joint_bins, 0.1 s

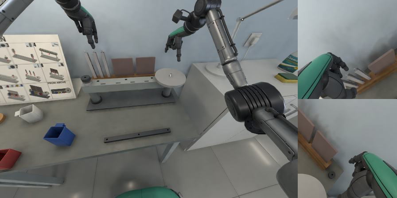R joints 87 23 -28 68 45 -89 -1, 727 -212 193, 0 1 -100, 95 32 0, 71, tips 15 -12 123, 15 104 124, 6 44 75, -10 40 66, -21 39 60. L joints 107 24 -58 63 53 -87 31, 736 158 248, 0 0 -100, -100 -1 0, 31, tips 15 -15 124, 15 -78 125, 6 -43 74, -10 -40 66, -21 -39 60. Torso joints 123. Base. Head -8 30. Camera 219 -12 412, 67 -12 -73, -13 -99 4

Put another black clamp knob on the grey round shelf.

129 127 128 126 128 129 127 187 128 128 128 128 128 128 128 128 128 128 128 128 128 128 128 128 127 128 126 128 129 127 82 128 128 128 128 128 128 128 128 128 128 128 128 128 128 128 128 128 128 128 128 128
